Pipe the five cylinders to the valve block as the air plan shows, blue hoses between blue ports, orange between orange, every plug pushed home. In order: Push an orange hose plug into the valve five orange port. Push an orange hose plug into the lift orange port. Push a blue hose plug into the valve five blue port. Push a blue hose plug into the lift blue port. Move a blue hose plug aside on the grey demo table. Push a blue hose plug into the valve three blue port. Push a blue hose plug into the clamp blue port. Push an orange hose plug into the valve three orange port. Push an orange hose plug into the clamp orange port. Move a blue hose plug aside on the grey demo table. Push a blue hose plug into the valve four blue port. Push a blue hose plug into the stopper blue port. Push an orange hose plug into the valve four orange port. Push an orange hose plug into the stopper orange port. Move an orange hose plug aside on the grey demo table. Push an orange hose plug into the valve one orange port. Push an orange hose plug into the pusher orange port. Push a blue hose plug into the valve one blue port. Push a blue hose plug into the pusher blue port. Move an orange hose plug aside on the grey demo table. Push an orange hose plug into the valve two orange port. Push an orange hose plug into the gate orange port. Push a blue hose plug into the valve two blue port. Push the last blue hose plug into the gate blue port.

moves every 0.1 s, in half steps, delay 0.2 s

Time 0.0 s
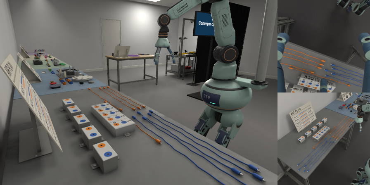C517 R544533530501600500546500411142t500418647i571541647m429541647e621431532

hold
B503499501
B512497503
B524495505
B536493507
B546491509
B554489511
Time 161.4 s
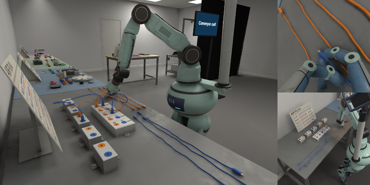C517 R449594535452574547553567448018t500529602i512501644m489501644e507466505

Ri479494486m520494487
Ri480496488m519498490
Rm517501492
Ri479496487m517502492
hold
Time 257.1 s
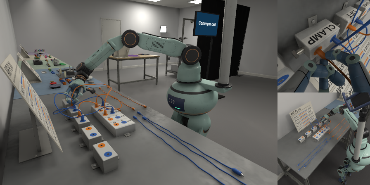C517 R418579455499555417497417445017t500528603i509505643m491504642e492497510

hold
hold
Ri510506499m489506500
Rm490506499
Ri510506498m490506498
Ri507504501m491506501
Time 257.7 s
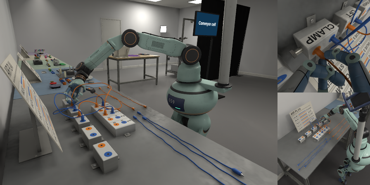C517 R418580455499556417497417444020t500529603i511505642m488504641e492497509

Rt500500499i500501503m499502504
Ri496499504m505499504
Ri496498503m506498503
Ri497499502m504499502
hold
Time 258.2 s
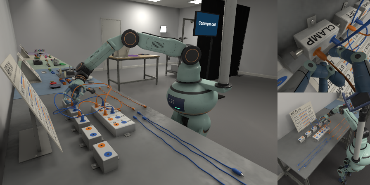C517 R418580455499556417497417444029t500528602i517509645m482509645e492497509

Rt500500501
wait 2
R500480530
R499454556
R499424556
R500406540
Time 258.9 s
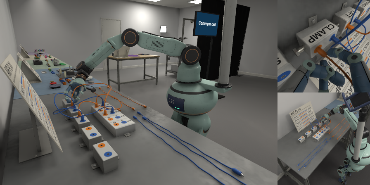C517 R418577459499556417497417444027t500529603i515509646m485508646e492496511

R501402519
R502414506
R500450500
R500484500
hold
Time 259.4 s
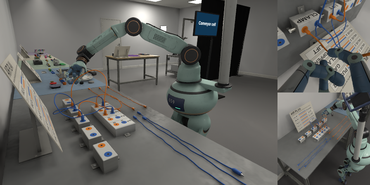C517 R419554466498556417497417444026t500528603i515509646m485508646e497481515

hold
hold
hold
hold
hold
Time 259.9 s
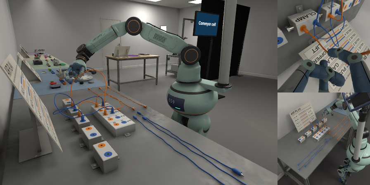C517 R419553466499556417497417444027t500529603i515509646m485508646e498480515

R509468497501500502500
R525438493506498504500
R561440482525492510500
R596464471542484515500
R613480465549482518500
R617488464553480521500
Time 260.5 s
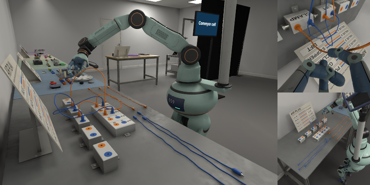C517 R425544464498562422501422438026t500529603i515509646m485508646e505468512

R617492466554480521500
R619496465554480519500
R618498463552480519500
R616500462552480519500
R618506461554480519500
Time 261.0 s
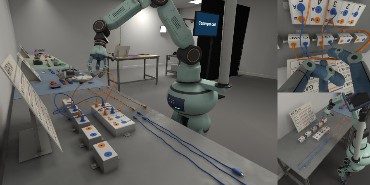C517 R456542455495591458525460412026t500528603i515509646m485508646e532442500

R618516461552482519500
R612534463552482519500
R605552466552480519500
R586576473552482519500
R568592477550482520500
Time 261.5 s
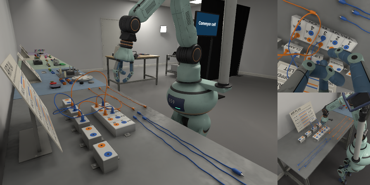C517 R487546447481598503543511410026t500528603i515509646m485508646e552434492

R549604482547482519500
R534604488545484518500
R523596494538488516500
R519582495528490511500
R516566496515494505500
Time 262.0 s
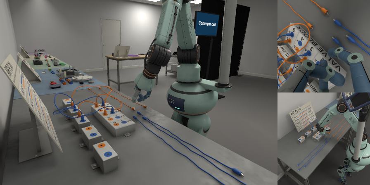C517 R503570442461582541550557435027t500529603i515509646m485508646e549449464

R512550498
R506528500
hold
hold
hold
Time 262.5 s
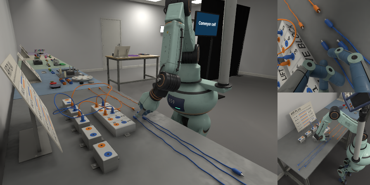C517 R506586441455574550550567446026t500529603i515509646m485508646e547463450

hold
R488506513500490500500
R477512525500478500500
R475512530500474500500
R479514529500476500500
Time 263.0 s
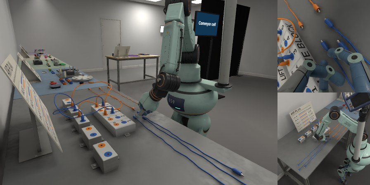C517 R505586442453574548552567447026t500528603i515509646m485508646e547463450

R487520517500486500500
R496526506
R500526500
R502524499
R500514500
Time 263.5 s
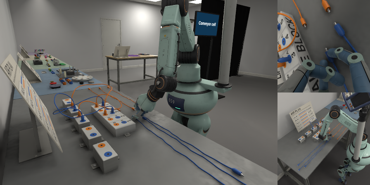C517 R500591447446574540560567456026t500528603i515509646m485508646e544464452

Ri500504502m500504502
Ri500508504m500508504
Ri501512504m500512505
Ri501516504m499516505
Ri502519503m498519504
